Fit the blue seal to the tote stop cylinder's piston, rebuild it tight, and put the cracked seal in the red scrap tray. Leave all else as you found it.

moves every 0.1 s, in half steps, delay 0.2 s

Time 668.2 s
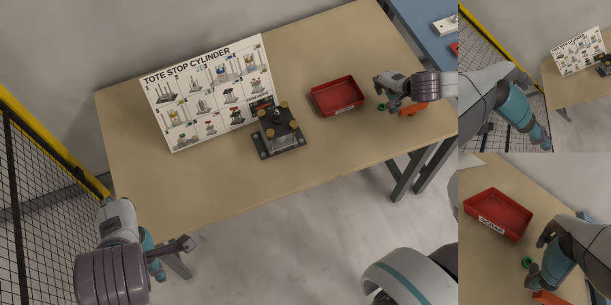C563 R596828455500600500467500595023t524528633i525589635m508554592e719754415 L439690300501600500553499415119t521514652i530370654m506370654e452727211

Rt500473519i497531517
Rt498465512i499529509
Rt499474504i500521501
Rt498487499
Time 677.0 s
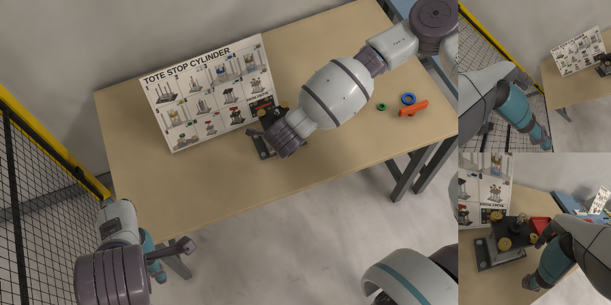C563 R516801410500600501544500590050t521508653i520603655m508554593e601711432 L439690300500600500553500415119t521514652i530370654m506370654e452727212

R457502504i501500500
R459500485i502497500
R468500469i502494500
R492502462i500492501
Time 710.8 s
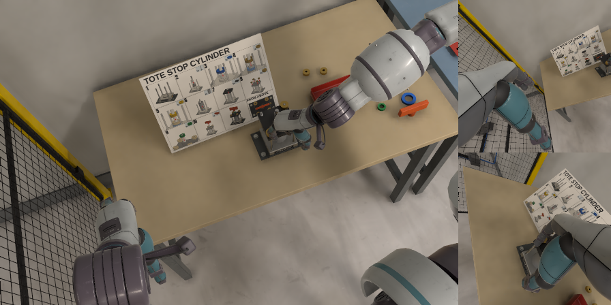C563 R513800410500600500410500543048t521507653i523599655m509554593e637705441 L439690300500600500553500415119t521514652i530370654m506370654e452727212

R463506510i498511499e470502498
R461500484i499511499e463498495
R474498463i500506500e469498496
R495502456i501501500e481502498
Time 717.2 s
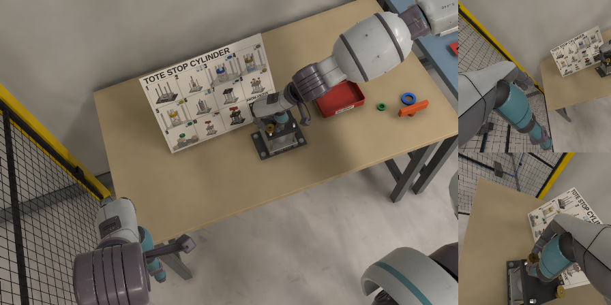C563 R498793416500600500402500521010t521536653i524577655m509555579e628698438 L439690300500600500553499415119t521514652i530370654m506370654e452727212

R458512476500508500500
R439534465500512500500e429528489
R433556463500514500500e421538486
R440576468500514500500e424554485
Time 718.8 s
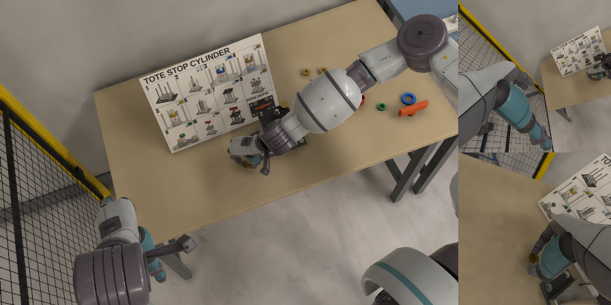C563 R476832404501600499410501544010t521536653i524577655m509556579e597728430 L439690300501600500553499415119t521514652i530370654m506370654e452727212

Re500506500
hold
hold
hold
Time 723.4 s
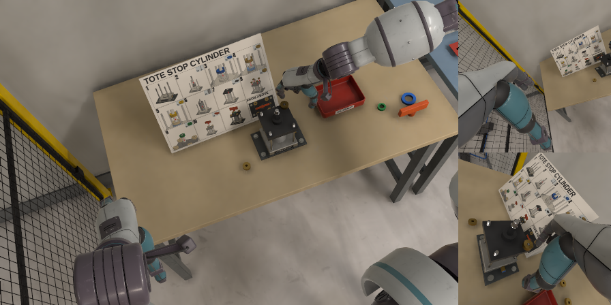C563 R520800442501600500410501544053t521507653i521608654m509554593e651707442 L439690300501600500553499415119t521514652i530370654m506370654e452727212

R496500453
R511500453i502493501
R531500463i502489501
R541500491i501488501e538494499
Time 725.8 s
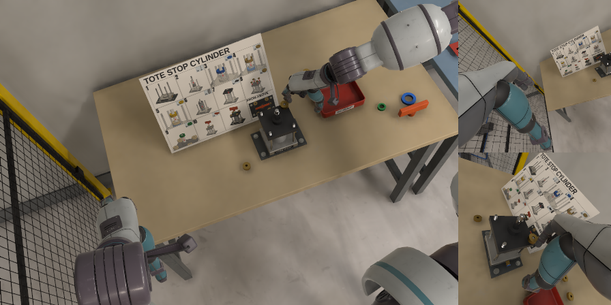C563 R523800441500600500410500545051t521508653i520605654m509554593e653706441 L439690300500600499553499415119t521514652i530370654m506370654e452727212

R490498452i502499500e485500500
R512498451i503496501e504502500
R530500461i503492501e526502500
R540500489i501490501e538498499
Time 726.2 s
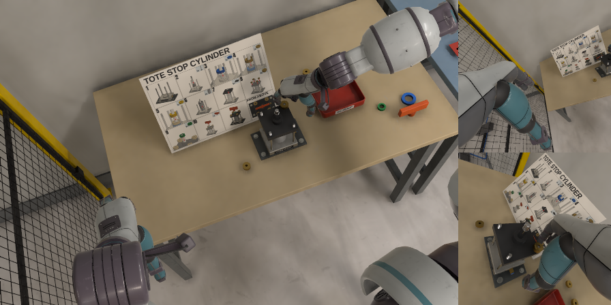C563 R518800434500600500411500545057t521508653i520617653m509554593e649706441 L438691300501600499553499415119t521514652i530370654m506370654e452727212

R538502518i500490501
R526502537i499497500
R509504545
R486500542i498503500
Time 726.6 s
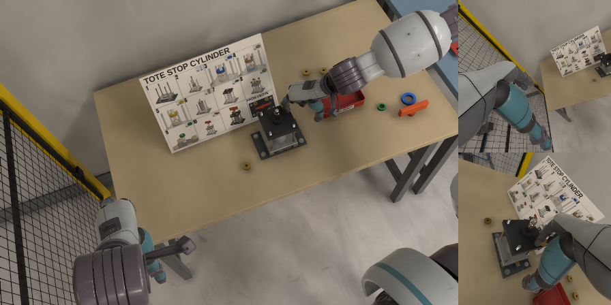C563 R525800433500600500410500544051t521507653i523604655m509554593e656706441 L439690300500600500553500415119t521514652i530370654m506370654e452727212

R469500532i498506500e473494502
R462500508i498508500e464498502
R463500480i500508500e462498501
R474496463
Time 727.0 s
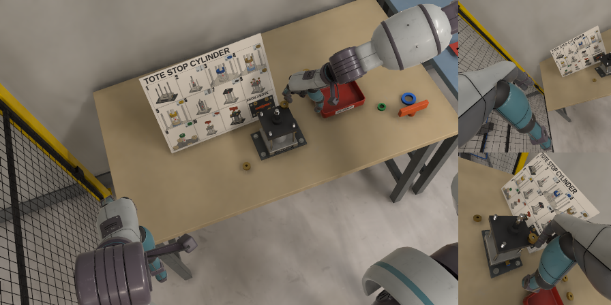C563 R522801441500600499410501544052t521508653i520607655m509554593e653706441 L439691300500600499553499415119t521514652i530370654m506370654e452727212

R492498453i502500500
R513498453i502496500
R529500462i502491501
R538502488i501488501e533498499
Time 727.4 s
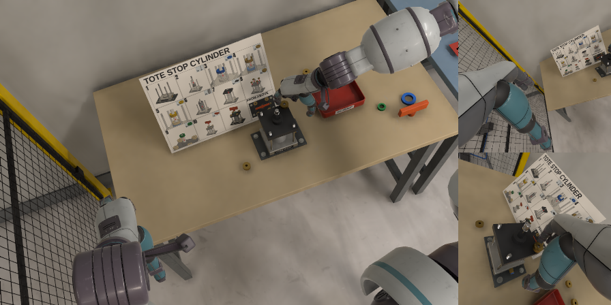C563 R518800434500600500411500545058t521508653i520618654m509554593e650706442 L438691300501600499553499415119t521514652i530370654m506370654e452727212

R539502516i500488501e536494498
R527500538i499493500e529496497
R509500545i497498500e512496498
R486502542i498501500e491498501
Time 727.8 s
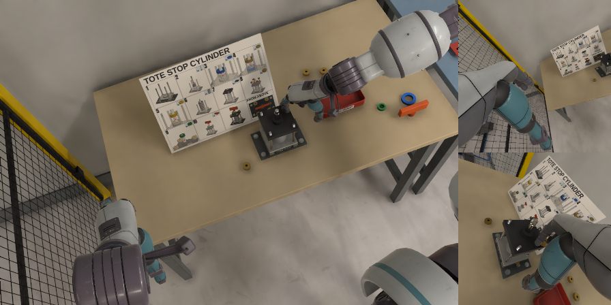C563 R525800433500600500410500544051t521507653i523604655m509554593e656706441 L439690300501600500553499415119t521514652i530370654m506370654e452727212

R471504531i499503500e473498502
R465498507500500500500i500506500
R465498481i500506500
R477500462i501504500
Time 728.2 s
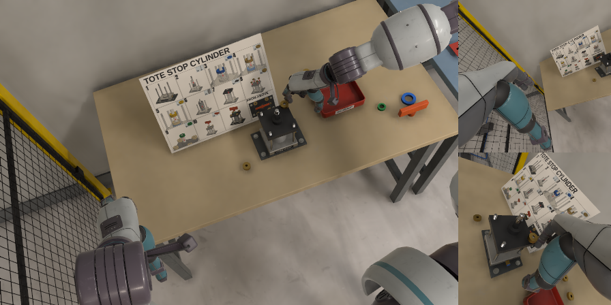C563 R522800441500600500410500544051t521508653i521604655m509554593e653705441 L439690300500600499553499415119t521514652i530370654m506370654e452727212

R491500450i502500500
R510500450i503495500
R531500459i503490501e524500499
R540500487i501488501e536492498
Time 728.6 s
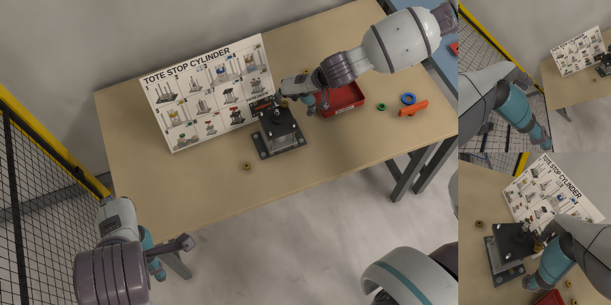C563 R518800434500600500411500545057t521508653i520617654m509554593e650706442 L438691300501600499553499415119t521514652i530370654m506370654e452727212

R539500516i499490501
R526502537i498496500
R508504543i498501500
R487502540i499504500
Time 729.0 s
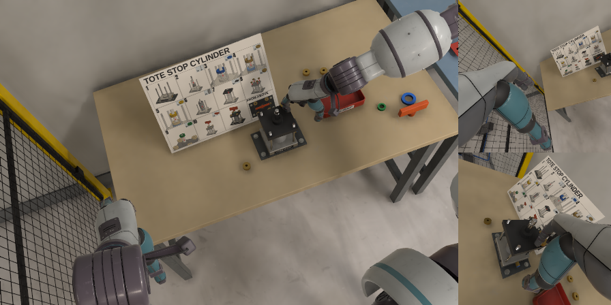C563 R526800434500600500410500544051t521507653i522604655m509554593e656706441 L439690300500600500553499415119t521514652i530370654m506370654e452727212

R470500531i499507500e473496502
R463500506i500508500e464498502
R462500482i501507500e462498501
R474498463i502503500e476496501
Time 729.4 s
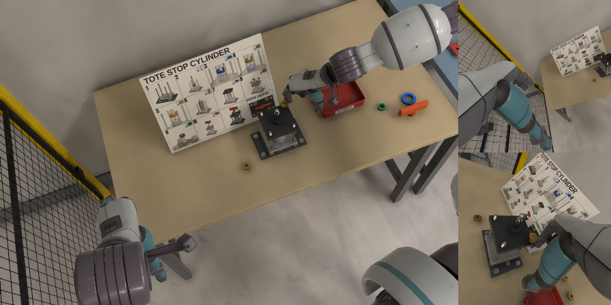C563 R522801441500600499410501545053t521508653i520608655m509554593e653705441 L439690300500600499553499415119t521514652i530370654m506370654e452727212

R491498455
R511498453i502496500
R530498461i502492501
R540500489i500491500
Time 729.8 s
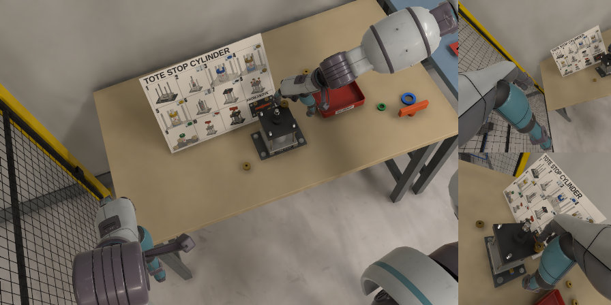C563 R519800433500600500410500544056t521508653i522615654m509554593e649705441 L438691300501600499553499415119t521514652i530370654m506370654e452727212

R536502518i500493500e538498499
R524502536i499498500e525492498
R508502543e512492498
R486500542i498504500e489496500
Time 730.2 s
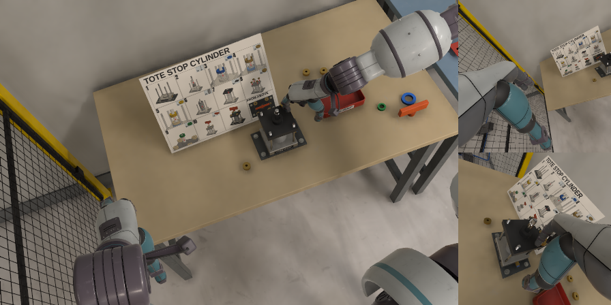C563 R525800433500600500410500544051t521507653i523604654m509554593e656705441 L439690300500600500553499415119t521514652i530370654m506370654e452727212

R470502535i498506500e473498502
R461500525i499506500e462498501
R462498517i500504500e467496501
R477496508i500501500
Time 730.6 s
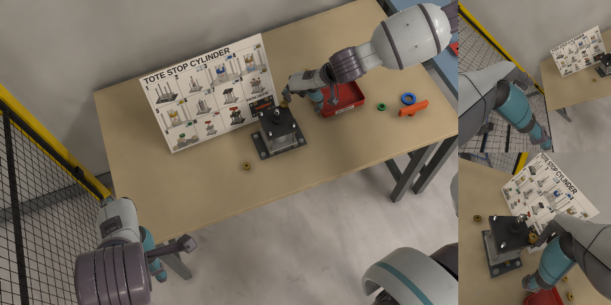C563 R521800442500600499410501544053t521508653i521608655m509554593e652705441 L439690300500600499553499415119t521514652i530370654m506370654e452727212

R493498501i501499500
hold
hold
hold
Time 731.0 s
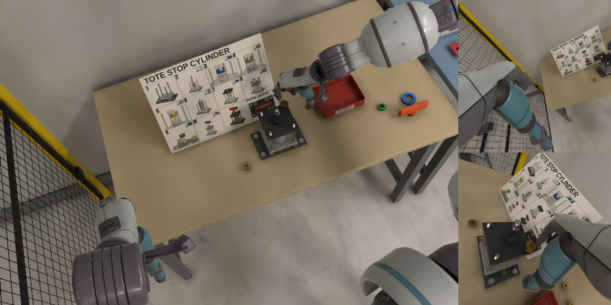C563 R518800443500600500410501544053t521508653i521609655m509554593e649704441 L439690300501600500553499415119t521514652i530370654m506370654e452727212

hold
R478502500t500504500i500496500
R460502498t501508500i500493500
R461500494t501511500i500490500
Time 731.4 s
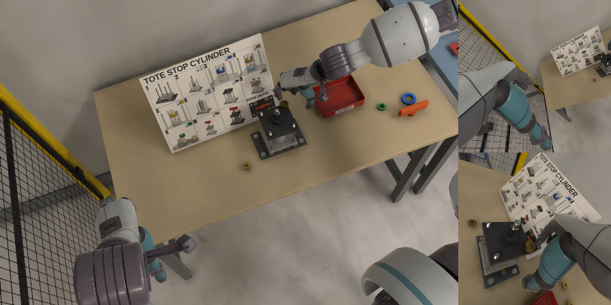C563 R518800443500600500410500544053t521508653i522608655m509554593e648705441 L439690300501600500553499415119t521514652i530370654m506370654e452727212

R473498493t500511500i500490500
R487500495t499511500i500489500
Rt500509500i501489500
Rt500509500i501489500
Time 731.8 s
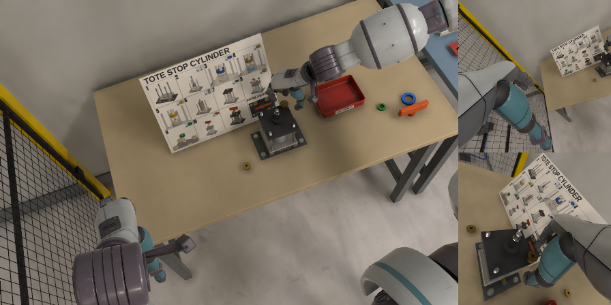C563 R510800442500600499410501544035t522520653i522596655m509554593e642705441 L438691300501600499553499415119t521514652i530370654m506370654e452727212

R500500500t500509500i501489500
Rt500509500i501489500
Rt500509500i501489500
Rt500510500i501495500
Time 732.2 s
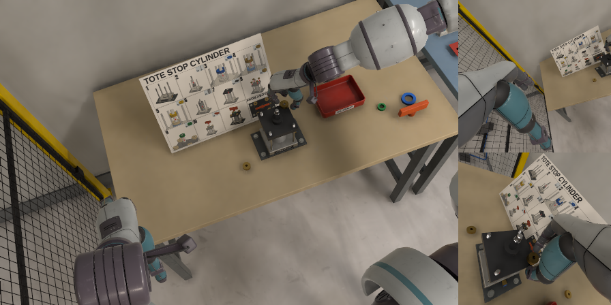C563 R510800442500600500410500544014t521533653i523581655m509554593e642706441 L439690300500600500553499415119t521514652i530370654m506370654e452727212

Rt500500499i500498499
Rt501504498i501494498m500500497
R500500500500498500500t502508497i502489496m500499496
R500494500500488500500t501509498i502489497m500499496
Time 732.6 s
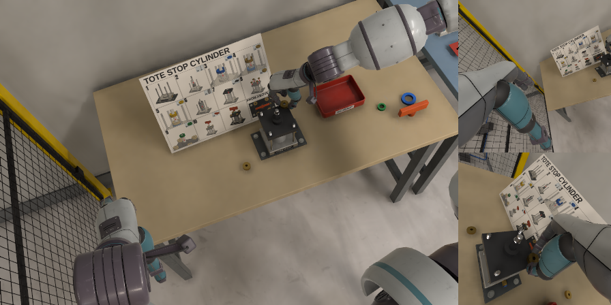C563 R510800442500600500410500544010t521535653i523578655m509554592e642706441 L439690300501600500553499415119t521514652i530370654m506370654e452727212

R501488498500476500500t501510498i502488497m500500496e505484498
R501484498500470500500m500500496e503480497
R500482500500470500500m500500496e505484498
R500478500500480500500m500500496e507490499
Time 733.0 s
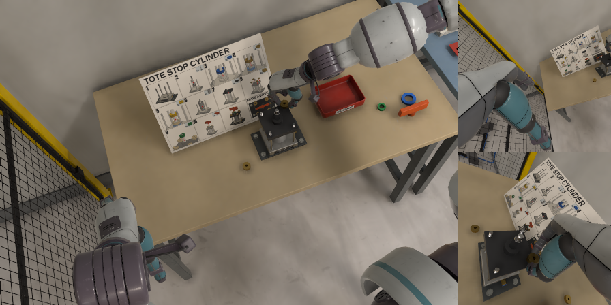C563 R510798442500600500405500530009t521536653i524577655m509554587e642703441 L439690300500600500553499415119t521514652i530370654m506370654e452727212

R500474500e505486498
R499478502497498501500m500500496
hold
hold
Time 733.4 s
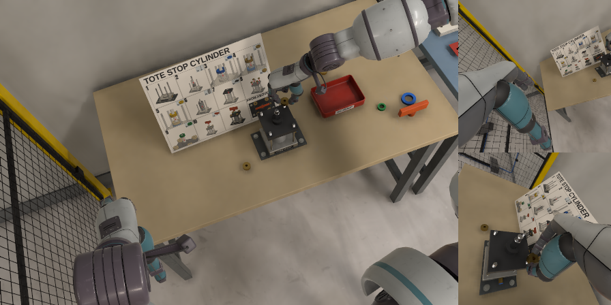C563 R510793442500600500402500521009t521536653i524577655m509554582e644700441 L439690300500600500553499415119t521514652i530370654m506370654e452727212

Rm500501498
hold
hold
R501498498
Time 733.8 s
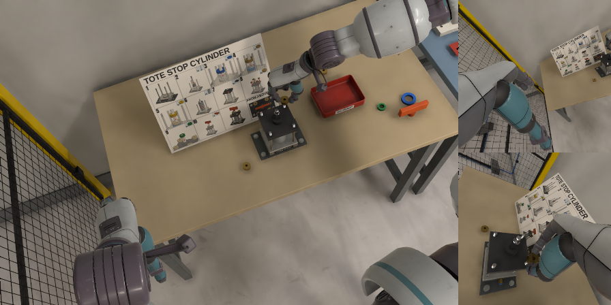C563 R510793442500600499402500521009t521536653i524577655m509555579e644701441 L439690300501600500553499415119t521514652i530370654m506370654e452727212

hold
R500498500
hold
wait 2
R541496496500504500500
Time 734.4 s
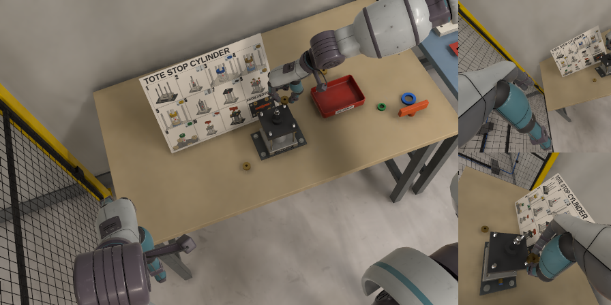C563 R510793441500600499402500521009t521536653i524577655m509555579e644701441 L439690300501600500553499415119t521514652i530370654m506370654e452727212

R581496493500506500500e575488497
R605504493502508501500
R611518491500508500500
R608526492498508499500
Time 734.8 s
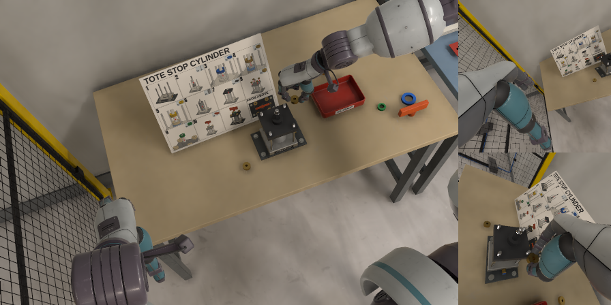C563 R524793441500600500403500525009t521536653i524577655m509555579e657699440 L439691300501600500553499415119t521514652i530370654m506370654e452727212

R603532494499508497500e593518485
R602536491499508497500e593516481
R601538488501508498500e594524477
R601542488500510500500e594534473
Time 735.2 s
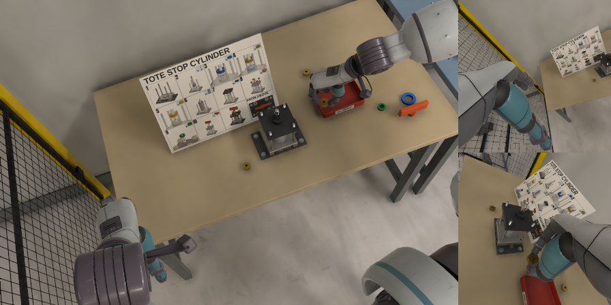C563 R547800439500600500405500531009t521536653i524577655m509555579e679704437 L439691300501600500553499415119t521514652i530370654m506370654e452727212

R600546490498510499500e591534469
R596552493498508499500e581534467
R592558493499508497500
R579560492501508498500
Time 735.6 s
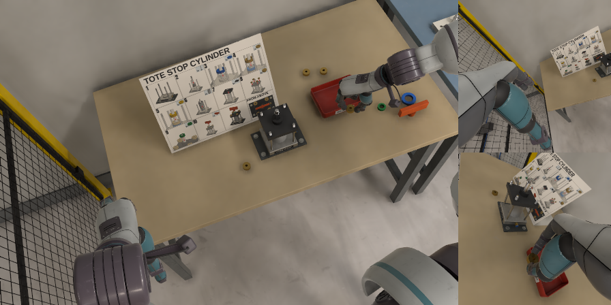C563 R568810437499600500407500537009t521536653i524577655m509555579e699712431 L439691300501600500553499415119t521514652i530370654m506370654e452728212

R569564492500506500500
R550560495500506500500
R533550499e513520490
R518540499501504498500
